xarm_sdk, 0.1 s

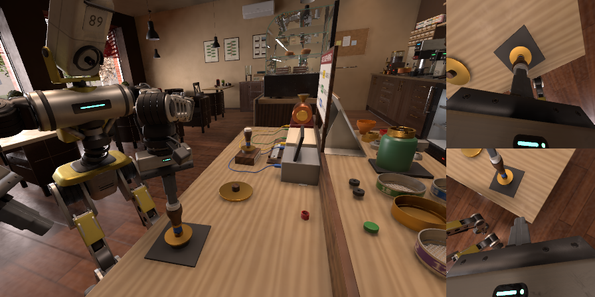R 471 -240 176, 28 50 -82, 87 -48 0, 0. L 538 -23 137, 0 0 -100, -41 -91 0, 0. Base. Camera 899 -241 406, -62 70 -36, 77 64 -6
right.set_servo_cartesian([470.7, -240.0, 175.8, 180.0, -35.1, 61.0])
right.set_gripper_position(0)
left.set_servo_cartesian([538.5, -23.0, 136.9, 179.9, 0.1, -24.0])
left.set_gripper_position(0)
base.move(0.0, 0.0, 0.0)

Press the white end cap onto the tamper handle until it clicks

right.set_servo_cartesian([470.8, -240.3, 175.3, 180.0, -35.1, 61.0])
left.set_servo_cartesian([538.3, -23.2, 138.0, 179.9, 0.0, -24.0])
base.move(-0.2, 0.0, 0.0)
